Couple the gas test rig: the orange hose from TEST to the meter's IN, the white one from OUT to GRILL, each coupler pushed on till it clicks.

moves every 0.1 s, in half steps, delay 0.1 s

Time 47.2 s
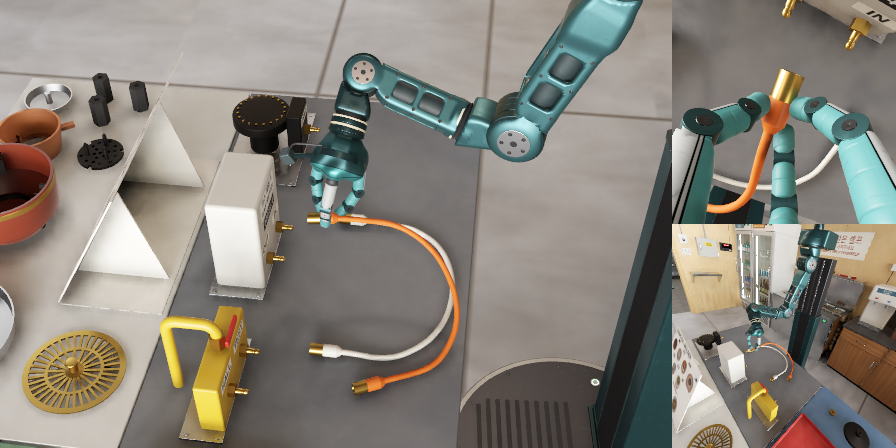C544 R492786553481598494524511597018t500479656i512507656m485509656e569740553

R511560507506498500500
R511556507504498500500
R508554505504500500500
R508550505504500500500
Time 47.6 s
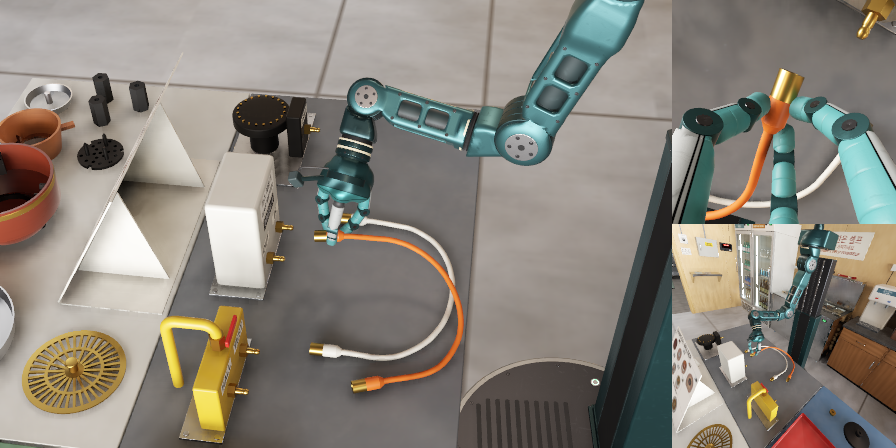C544 R494798554481598497523508597018t500479656i512507656m485509656e571741552

R506546504504498500500
R506540504
R504536502502500500500
R502532502502500500500
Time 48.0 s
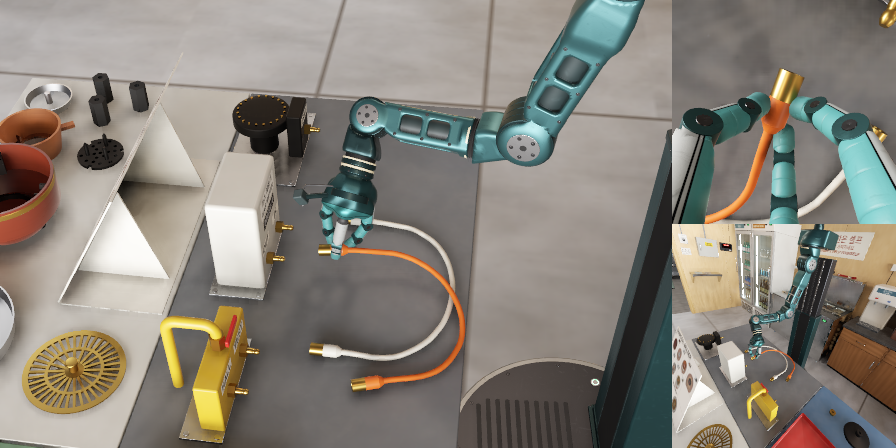C544 R495807555481598499522506597018t500479656i512507656m485509656e571741552

R502528500502500500500
R502524502502500500500
R502520500
R502514500502500500500
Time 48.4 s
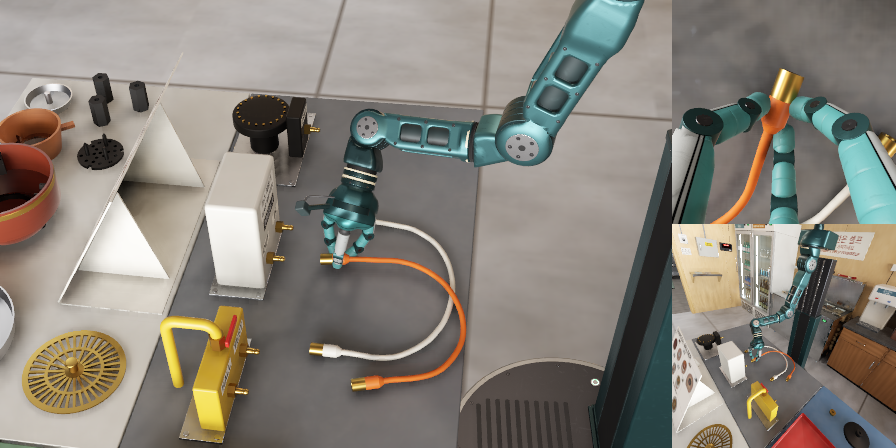C544 R495812555481598500522504598018t500479656i512507656m485509656e571741552

R502508500
hold
hold
hold
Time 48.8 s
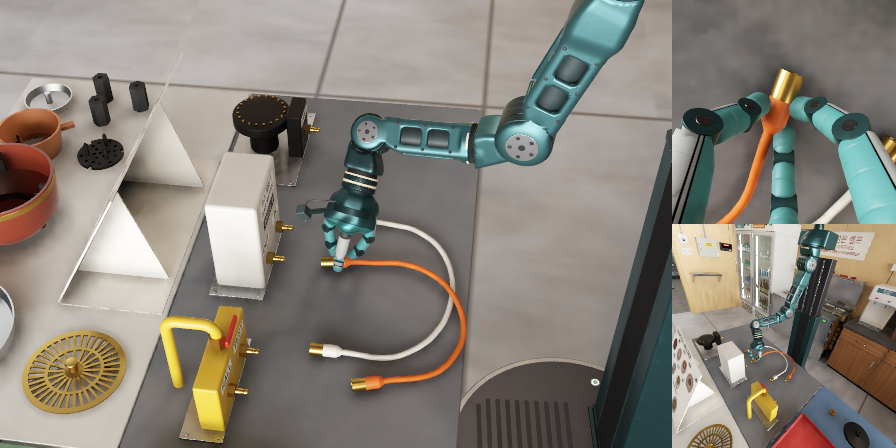C544 R495813555481598500522504598018t500479656i512507656m485509656e571741552

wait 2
Rt500494498i509505499m491505499
Rt500489496
Ri509505499m491505499
Rt500487497i507504499m495503498
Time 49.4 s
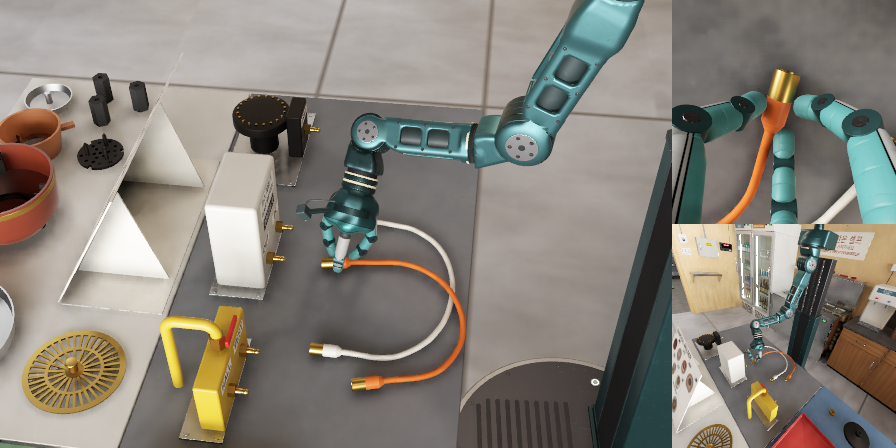C544 R495813555481598500522504598034t500471653i519511655m478513655e571741552

Rt500485499i499499497m504498497
Rt500491501i496498498m507496498
Rt500497501i495497499m507496499
hold
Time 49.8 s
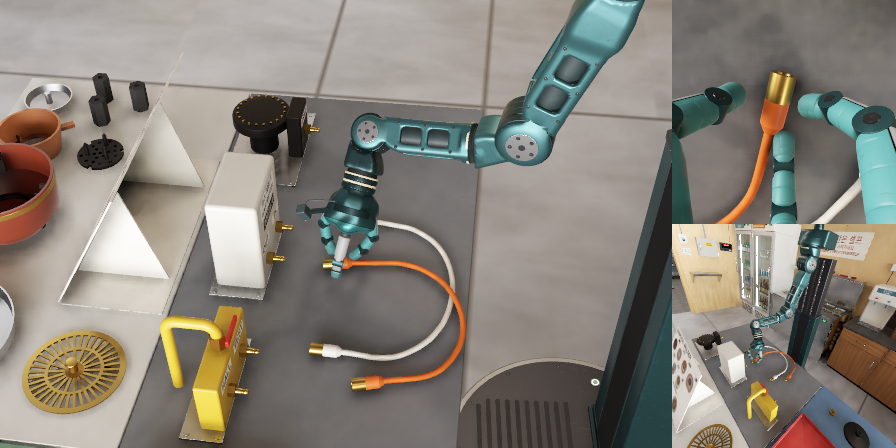C544 R495813555481598500522504598038t500458653i517510653m482510653e571741552

Rt500502500
hold
hold
R500494498500500502500
R500486496
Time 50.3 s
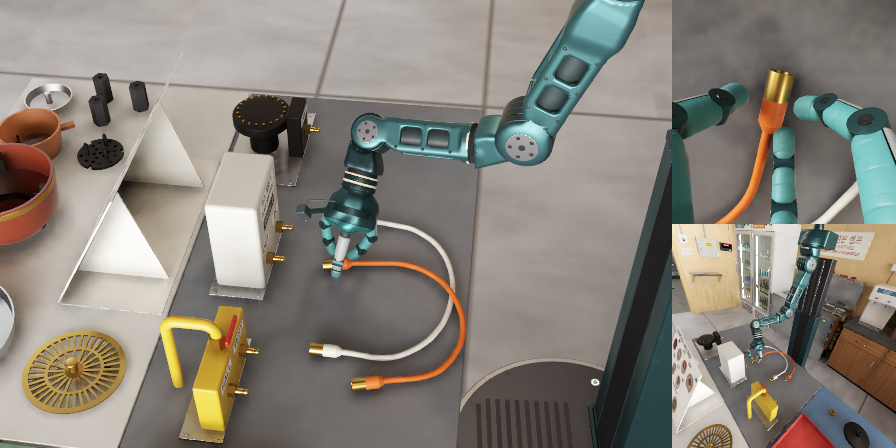C544 R495813555481598501522504598034t500460653i516509653m484509653e571741552

R498478494500502502500
R496472496
R500466494
R503466490500496498500t500501500
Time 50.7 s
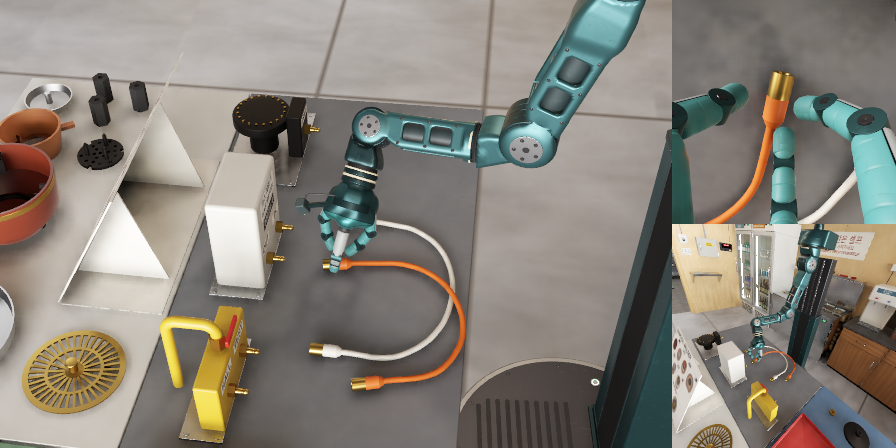C544 R495807554480598501523504597034t500460653i516509653m484509653e573742551

R509480483502486494500
R509494479503474490500
R502502476505466490500
R492502478505464492500
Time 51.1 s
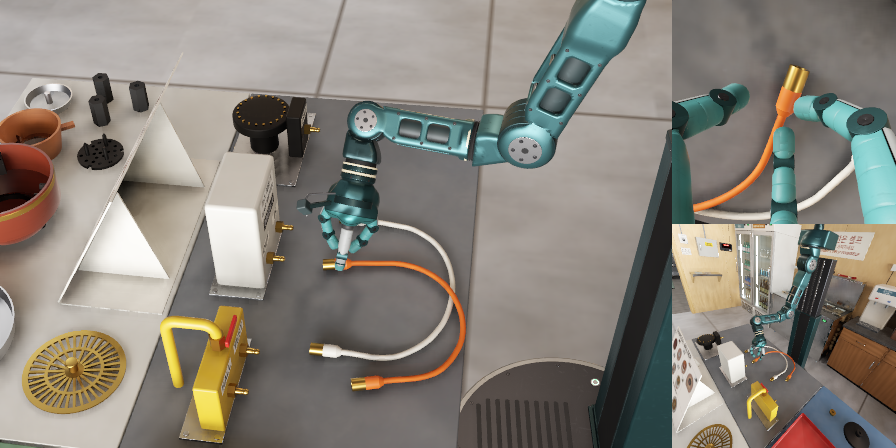C544 R496805550485599500507501600034t500461653i516509653m484509653e570741551

R486498479504464494500
R485496481504464494500
R482494479504464496500
R480492477504464498500
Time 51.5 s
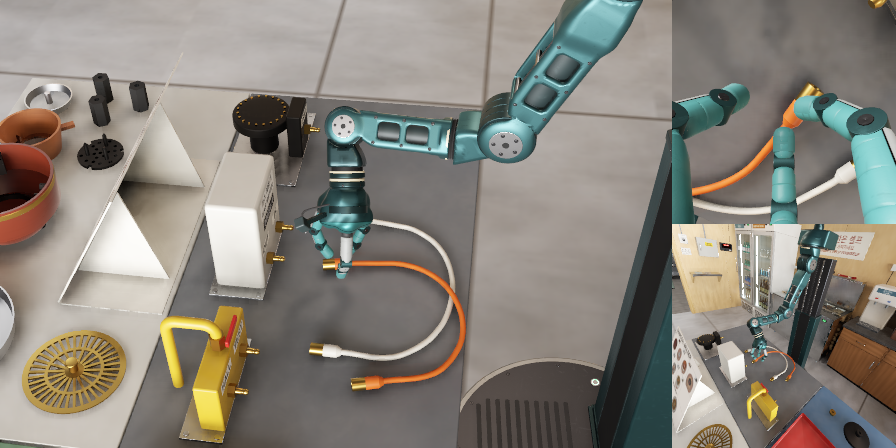C544 R493804546489599500481498598034t500461653i516509653m484509653e561737551

R480492475502464498500
R480490473502462498500
R480490473502462498500
R480488471502464500500
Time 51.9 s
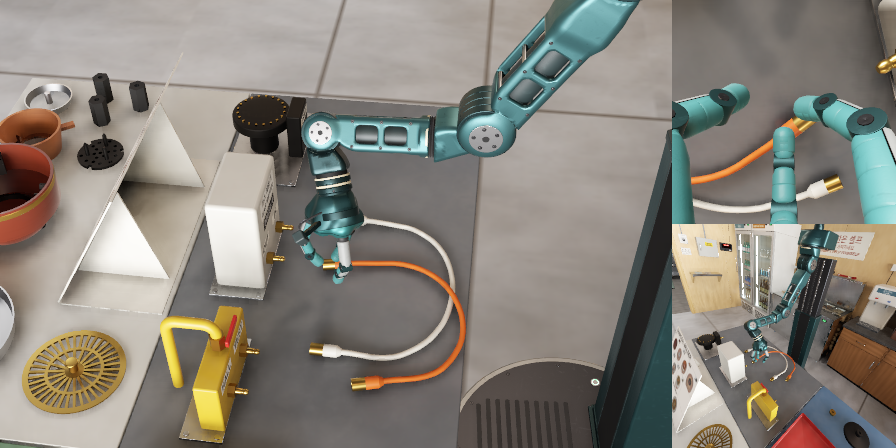C544 R489803541490599499456497590034t500461653i516509653m484509653e552733549

R480490469502464502500
R482490467502464502500
R484492467502464502500
R483494465502464504500
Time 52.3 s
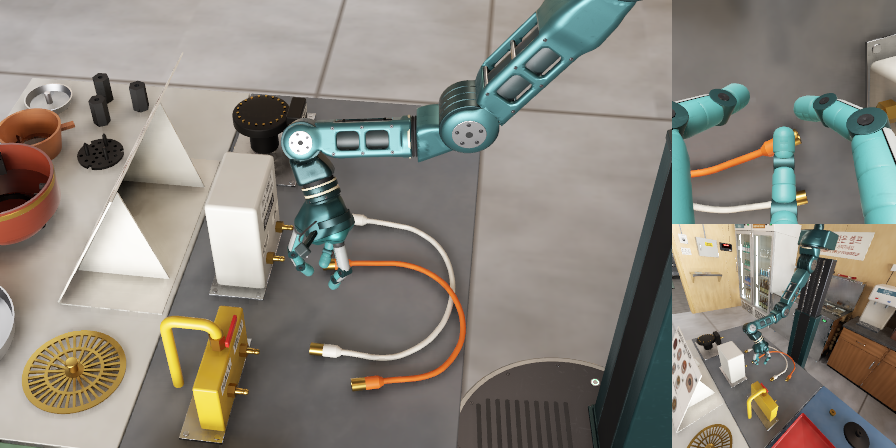C544 R485801535489599498435494576034t500461653i516509653m484509653e545728546

R485496465502462504500
R488496469504462502500
R492496469504464502500
R494496468504464502500
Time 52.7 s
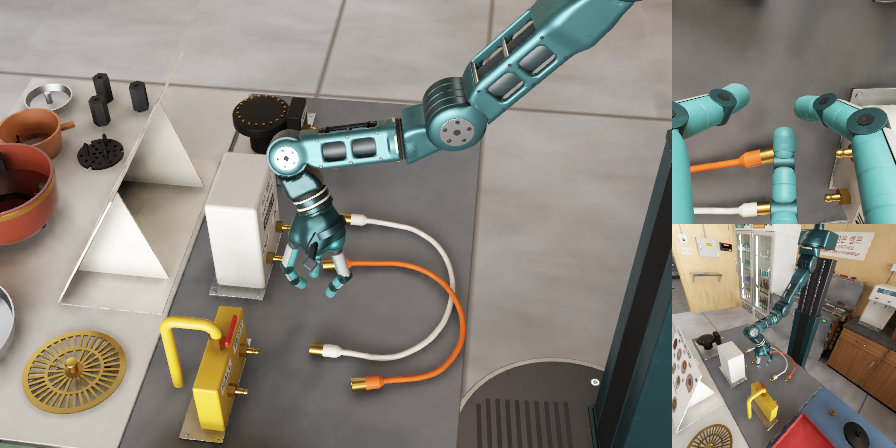C544 R483800528488599497417491555034t500461653i516509653m484509653e539724541

R496498470502464500500
R498496472504464500500
R500496472504464500500
R502496472504464500500
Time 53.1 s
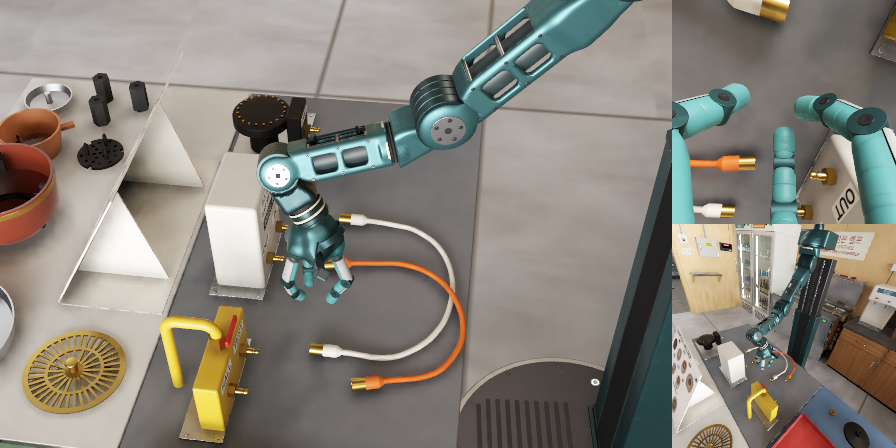C544 R482799522488599497406490532034t500461653i516509653m484509653e534719537

R504496474504462500500
R506494473504462500500
R508496473504464498500
R508496471504464498500
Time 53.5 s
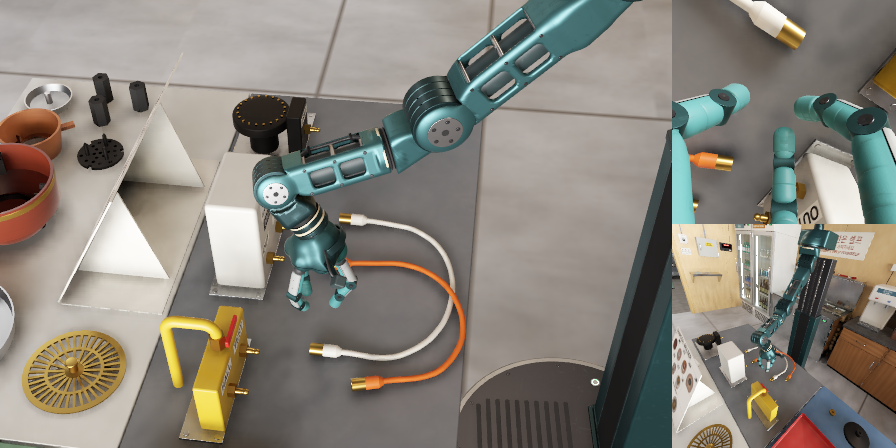C544 R483798516490599496401490506034t500461653i516509653m484509653e532716531

R506496473502464500500
R508498471502464500500
R510498471504464500500
R510498471504462500500
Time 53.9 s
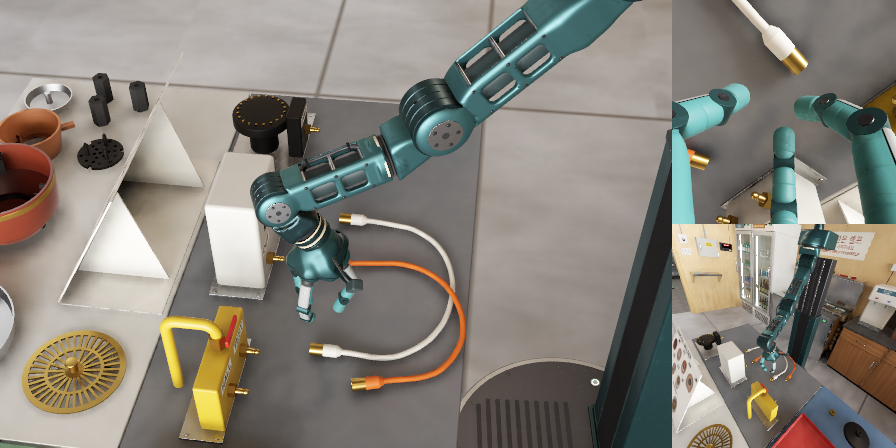C544 R485798510491600496403491480034t500461653i516509653m484509653e531714526

R512500471502462500500
R512502471502464502500
R512504471502464502500
R512504471502464502500
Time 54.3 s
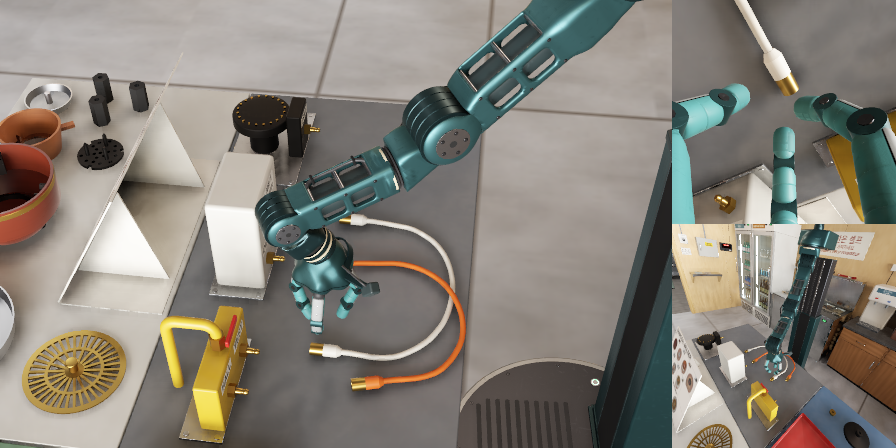C544 R487798504492600495411491455034t500461653i516509653m484509653e534714521

R510502471502466504500
R510504475502470504500
R509504481502478502500
R505504488502484502500
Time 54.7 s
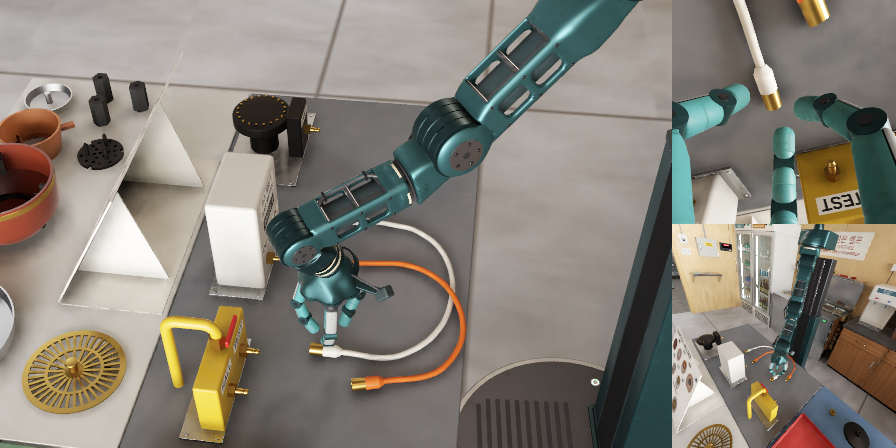C544 R489799499491599495423490437034t500461653i516509653m484509653e537716517

R503502492
hold
hold
hold
R502500496500496500500
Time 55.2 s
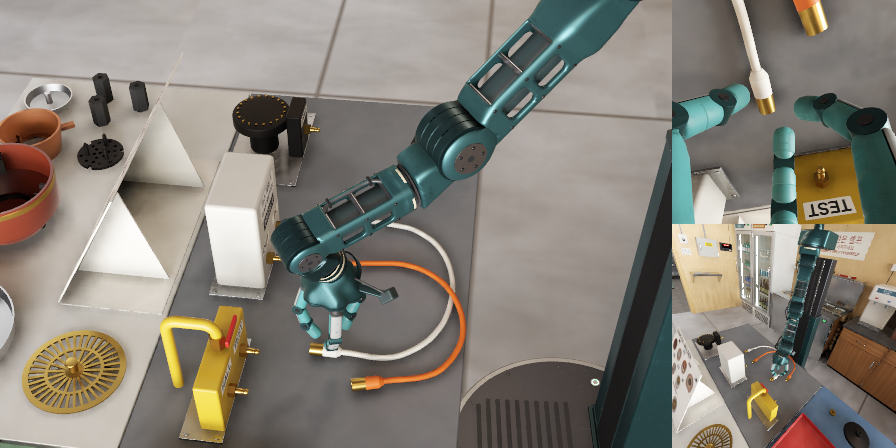C544 R489799498491599495426490434034t500461653i516509653m484509653e537716516

R503502492502490502500
R507504487502482502500
R509504483502478502500
R512504479502472504500
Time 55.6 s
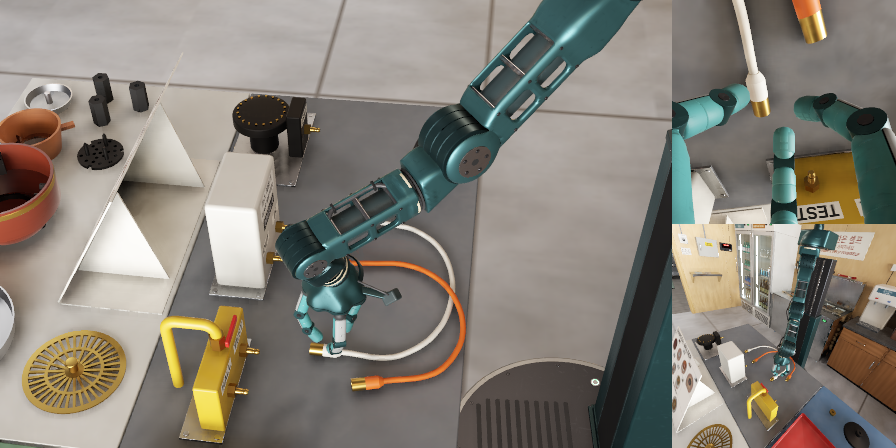C544 R490800496490599495433490426034t500461653i516509653m484509653e539717514

R516506475504466506500
R520508474504464506500
R518506475506464506500
R520506476506464506500
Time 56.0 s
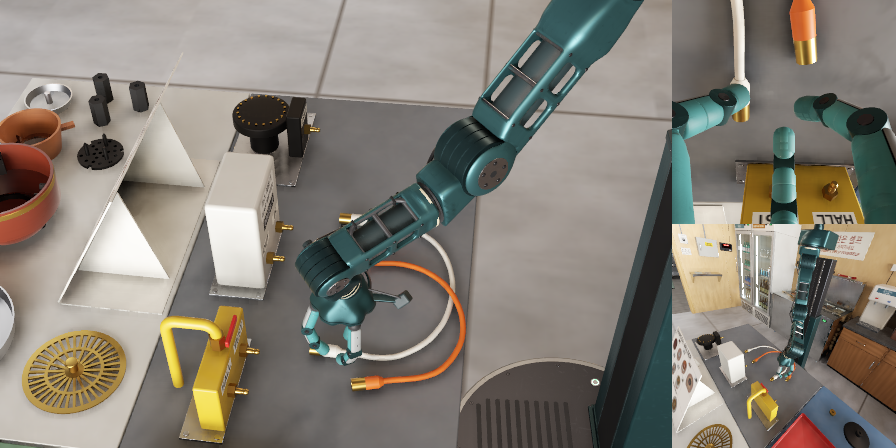C544 R494801491488599496454490412034t500461653i516509653m484509653e546721512

R522506476507464508500
R525508480507464508500
R525508482509464509500
R525508484507464510500
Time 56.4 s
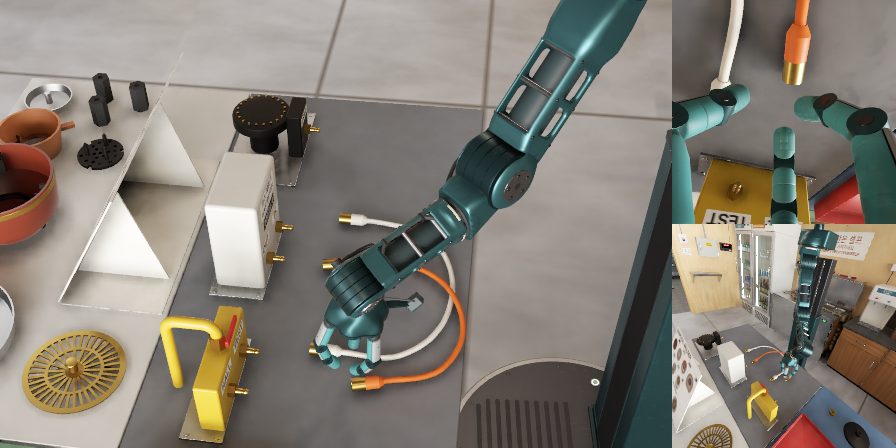C544 R498803486483599497479494403034t500461653i516509653m484509653e554727511

R527510484507466512500
R527510488507466512500
R527510490505466514500
R526506494505470512500
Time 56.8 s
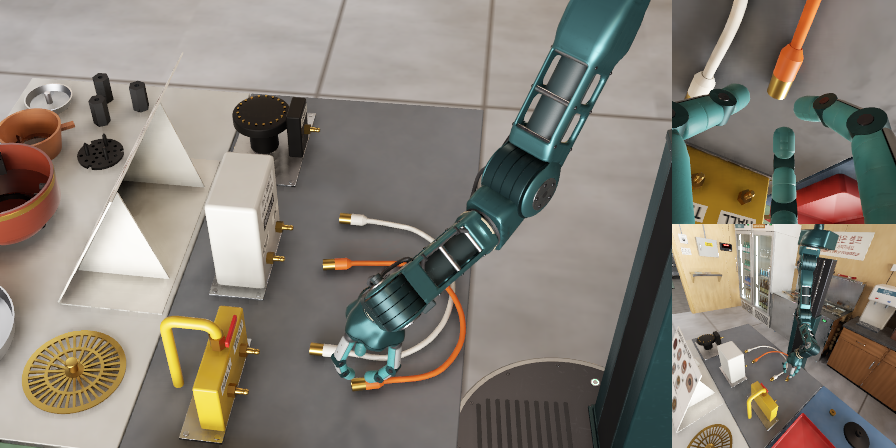C544 R504804484476597497503498400034t500461653i516509653m484509653e564733513

R522504494503476510500
R516502497503482508500
R510502499502488506500
R504500500500494504500
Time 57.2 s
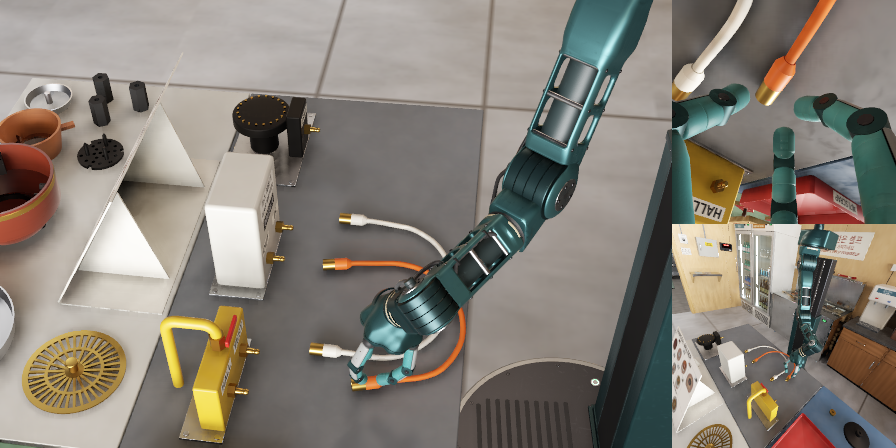C544 R507805483471596495517501402034t500461653i516509653m484509653e570737516

R502500500
hold
hold
R500502500
R498506500500502500500
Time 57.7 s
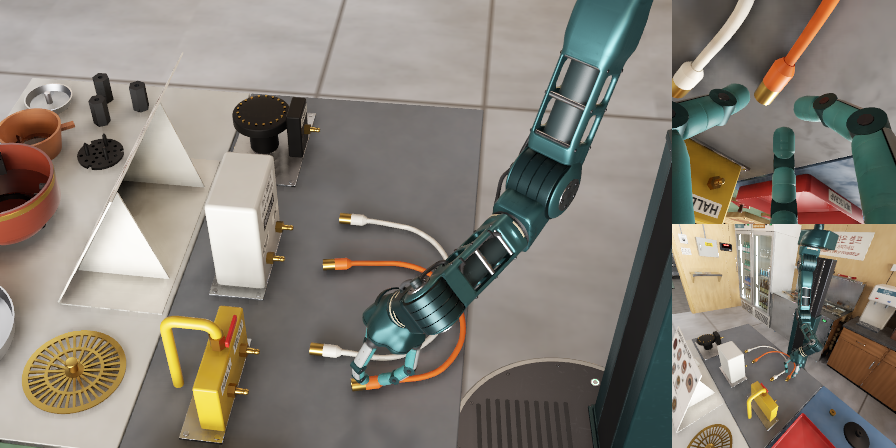C544 R507805483470595495518500402034t500461653i516509653m484509653e571737517

R498512498
R496516498500504498500
R498518500500504498500
R498520500500506498500
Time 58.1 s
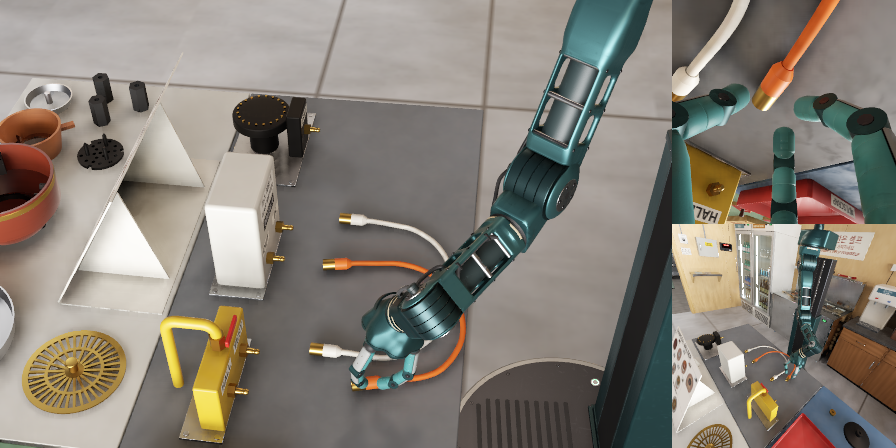C544 R507808483471596495516500401034t500461653i516509653m484509653e569736515

R500522500
R500520500
R500520502
R500516500
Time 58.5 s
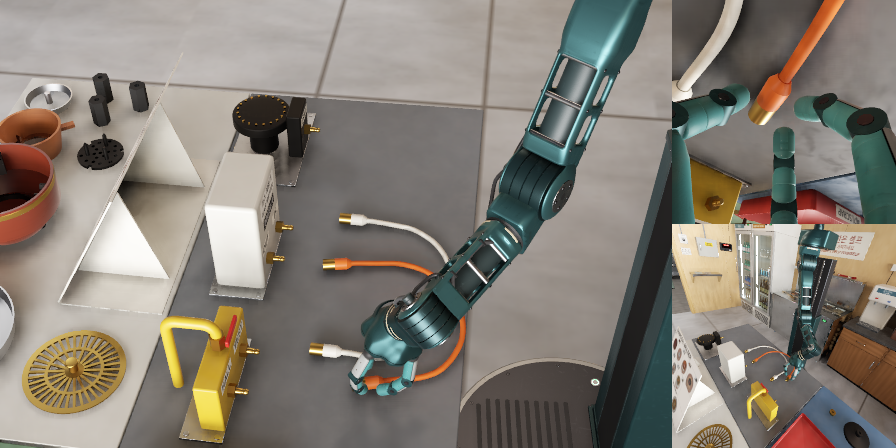C544 R507812483471596496514500401034t500461653i516509653m484509653e568735514

R500512500
R500508498
R500506500
hold
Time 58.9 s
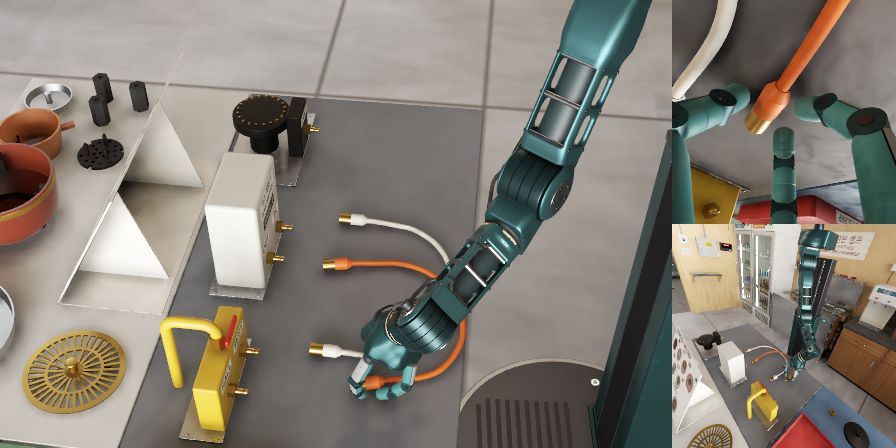C544 R507814483471596496514500401034t500461653i516509653m484509653e567734513

hold
hold
Rt500517501i493496500m507496500
Rt500519500
Rt500520498
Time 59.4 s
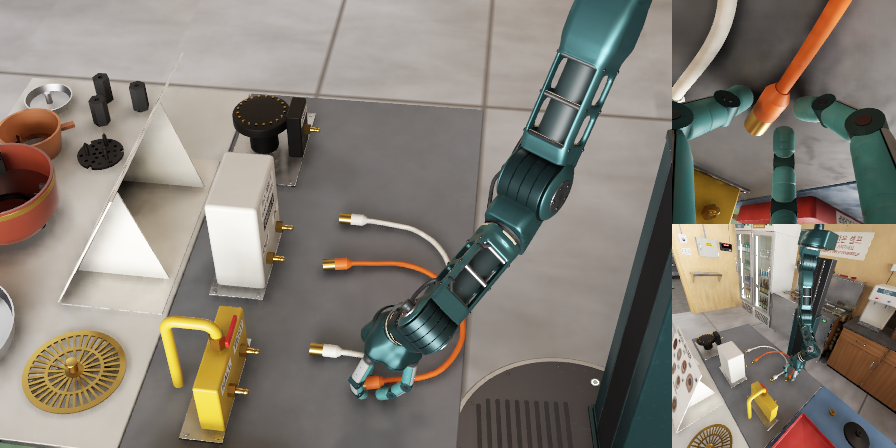C544 R507814483471596496514500401020t500473654i512507653m488507653e567734513

Rt500523494i496498499
Rt500524492i493496497m505497498
Rt500525492i491495496m508496497
Rt500526490i488493494m510494495
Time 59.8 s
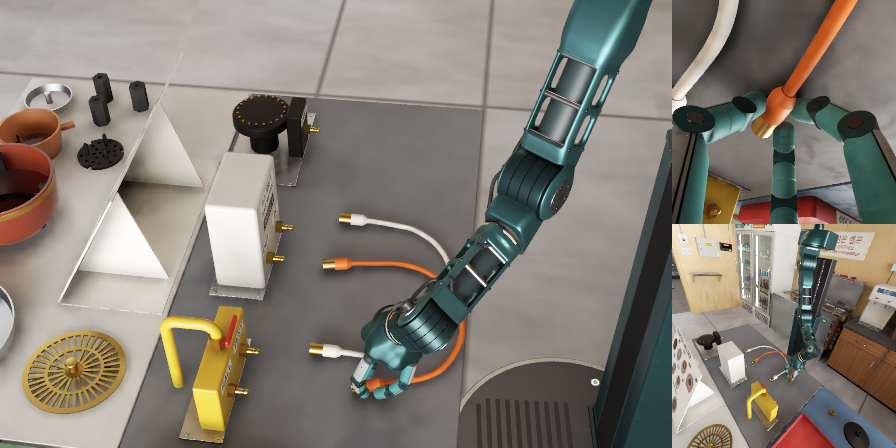C544 R507814483471596496514500401018t500476655i512507654m488507654e567734513

Ri485492492m513493493
R500502498i483490490m515491491
Ri482490489m517490490
hold
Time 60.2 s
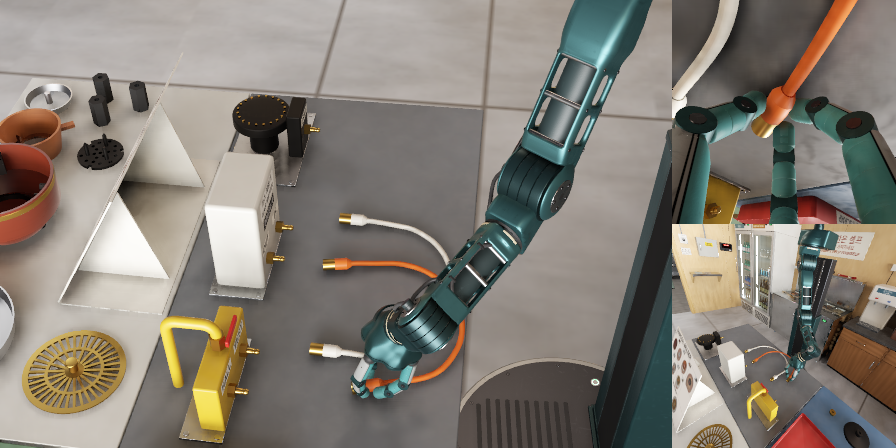C544 R507814483471596496514500401017t500476656i511506654m489507654e567734513

hold
R498496500
R496488500498502500500
R492480501496506498500
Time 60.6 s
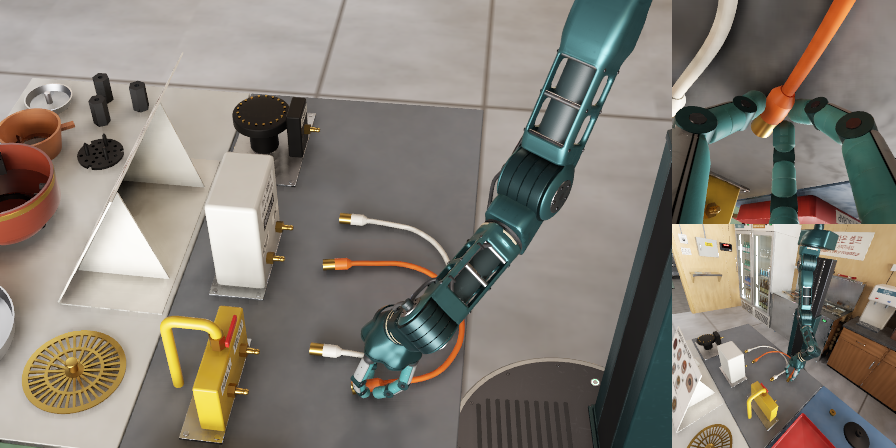C544 R506813483471596496514500401016t500475656i511506653m489506654e567734513

R490476503496508498500
R484470503496508498500
R482470505494508498500
R476472506492510497500
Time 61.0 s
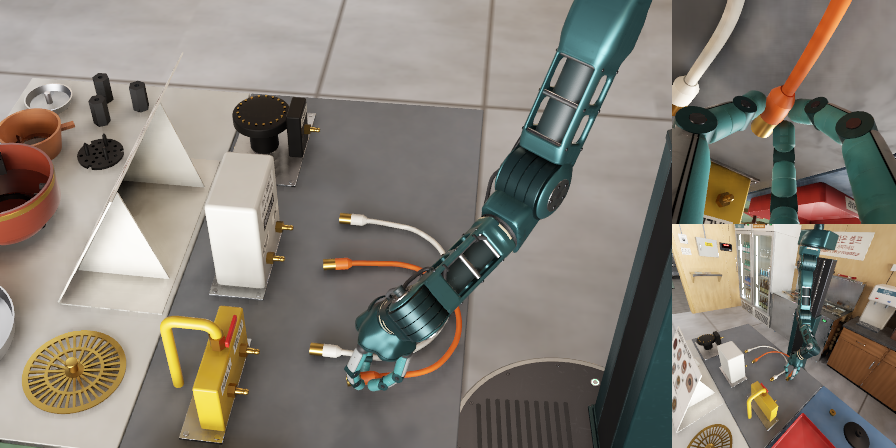C544 R504808483472596494508496400016t500475656i511506653m489506654e566735515

R474480506492512497500
R467484508492514499500
R463488513492514501500
R459490515490512501500
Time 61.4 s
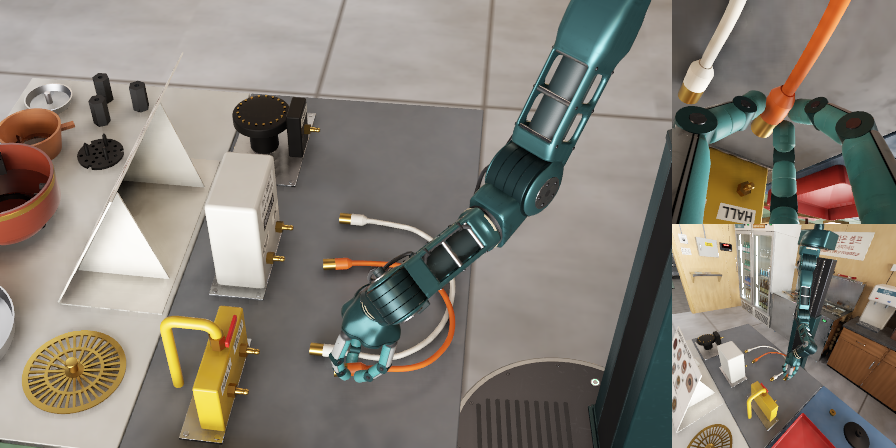C544 R497804485473596490499490401016t500475656i511506653m489506654e562733515

R457492515490512501500
R457496515490512501500
R455496513490512501500
R457498511492510499500
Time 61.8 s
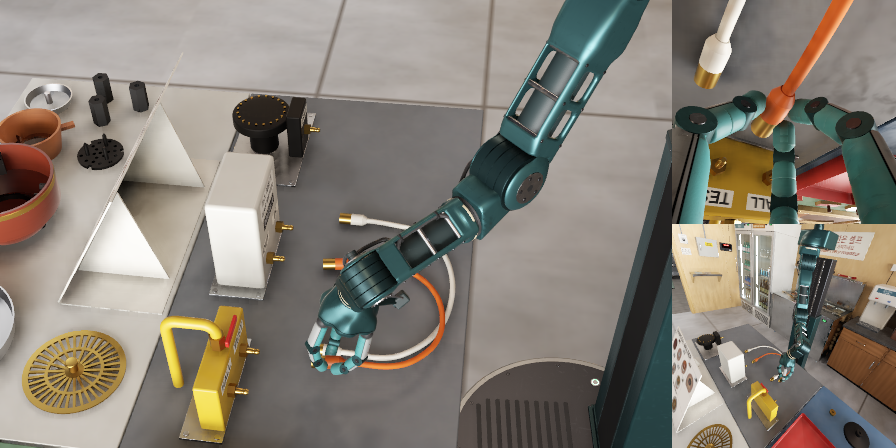C544 R489803488471595486491483402016t500475656i511506653m489506654e556730516

R455498509496510500500
R459498509498508500500
R465498509498508500500
R468500506496506500500
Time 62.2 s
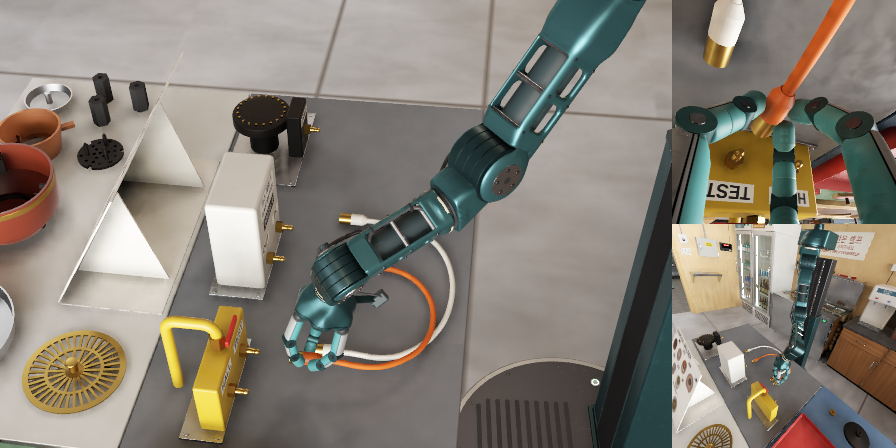C544 R480803490471594485485480403016t500475656i511506653m490506654e548724514

R474500504498504500500
R480500503498504500500
R486500503
hold
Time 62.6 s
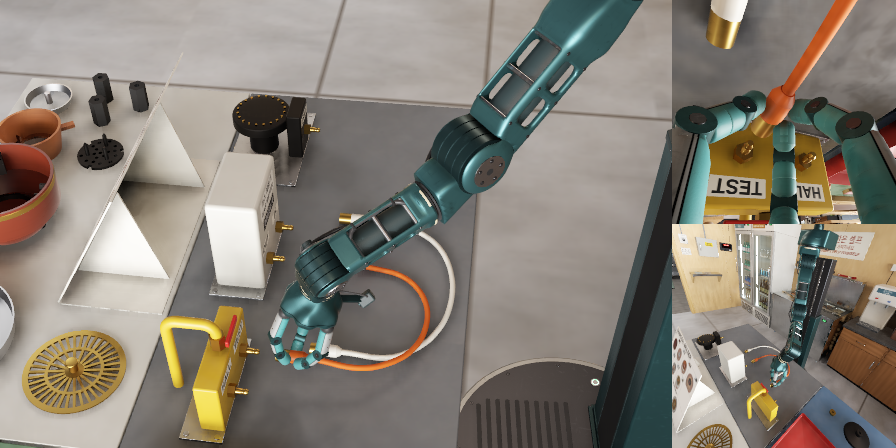C544 R475803490470594484482478404016t500475656i510506653m490506654e542719513

R498498500
hold
hold
hold
hold
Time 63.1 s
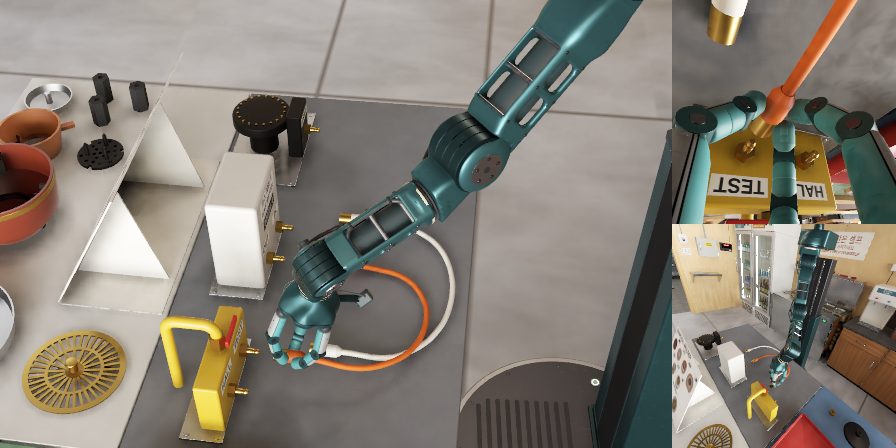C544 R475803490470594484482478404016t500475656i510506653m490506654e542719513

Re504510502
Re508522505
Re513536507
R500498500e513542507
Re513548507
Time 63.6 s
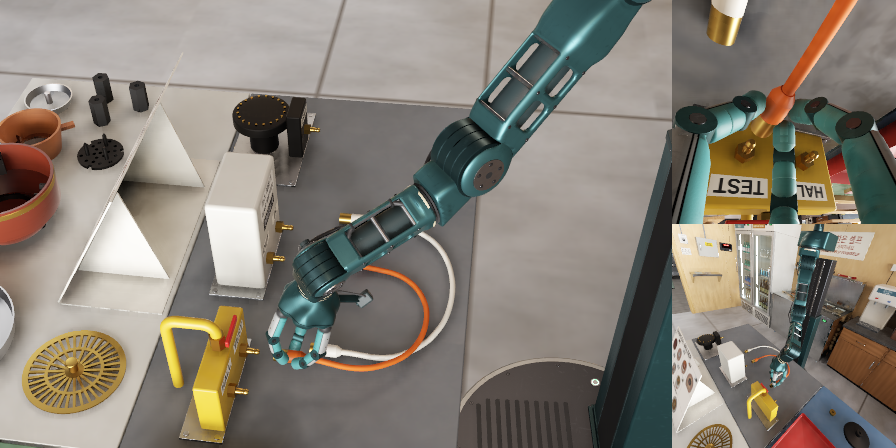C544 R475803490470594484482478404016t500475656i510506653m490506654e544725514

R500498500e513550507
Re510550505
Re506548504
R500500500e504544504
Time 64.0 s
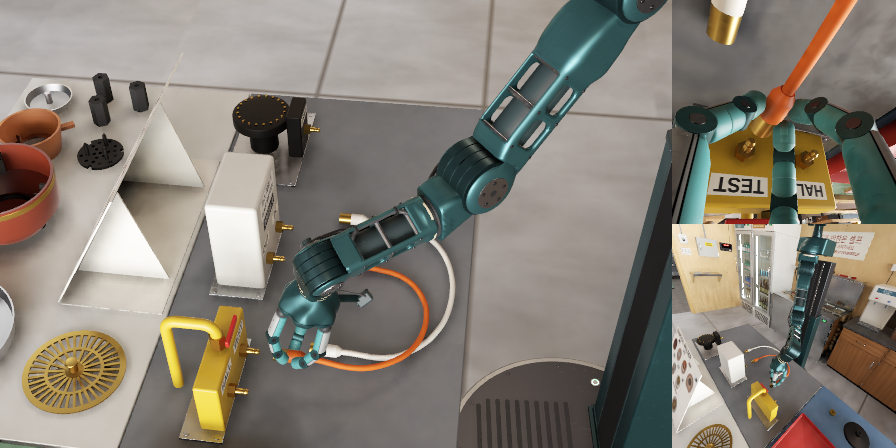C544 R475803490470594484482478404016t500475656i510506653m490506654e546736515

Re504538502
R500500500e502530502
Re500522500
R500502500
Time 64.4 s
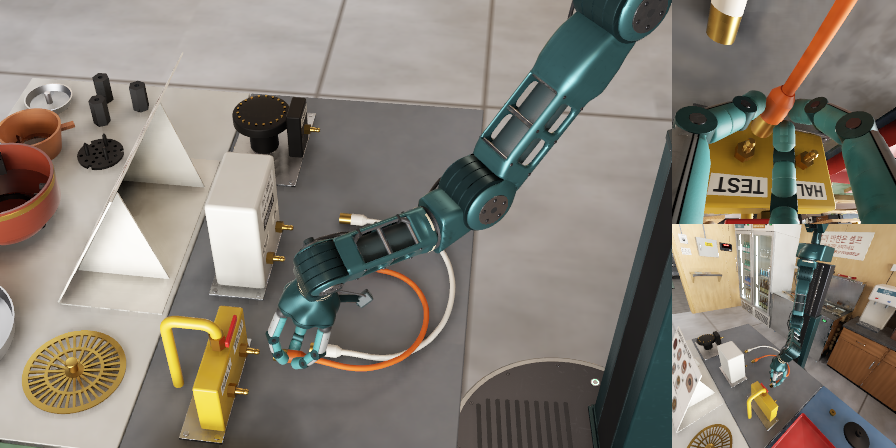C544 R475803490470594484482478404016t500475656i510506653m490506654e547742516

hold
hold
R498498500
R494498502500500498500
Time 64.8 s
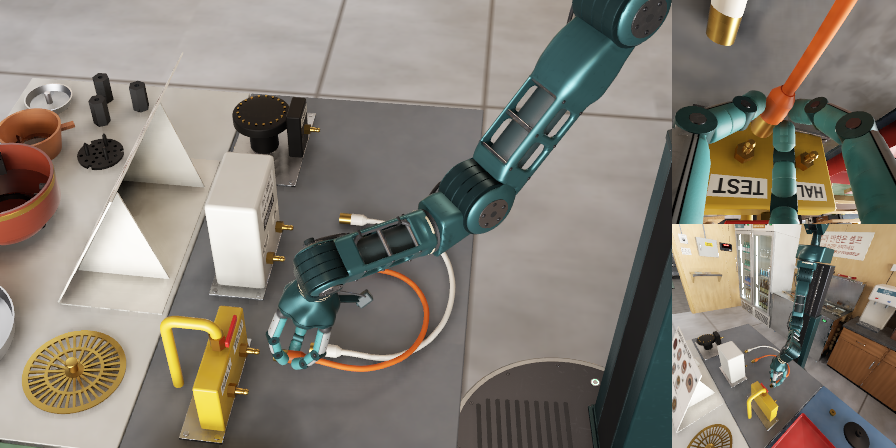C544 R475803490470594484482478404016t500475656i510506653m490506654e547742516

R490498503500498496500
R488498503
R488498503
R486498503
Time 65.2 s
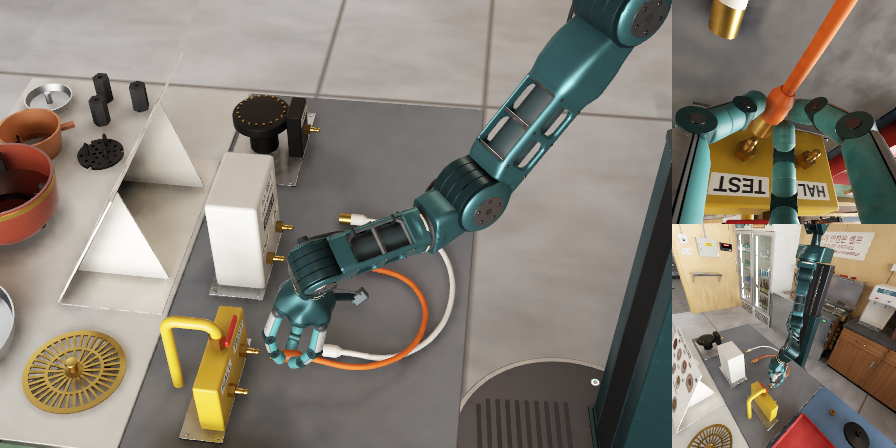C544 R473803491472595484482479404016t500475656i510506653m490506654e544740515

R488500503
R488500503
R488500501
R488498501
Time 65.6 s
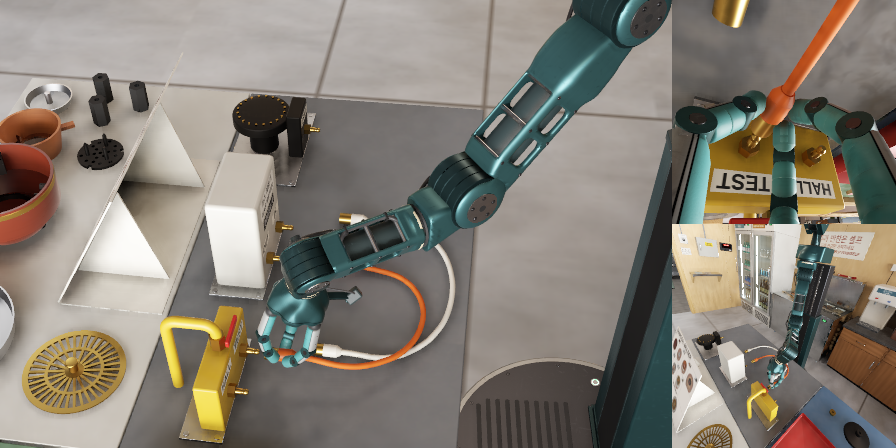C544 R471803491472595484482478404016t500475656i510506653m490506654e542738515

R488500501
R488500503
R488498503
R490500503
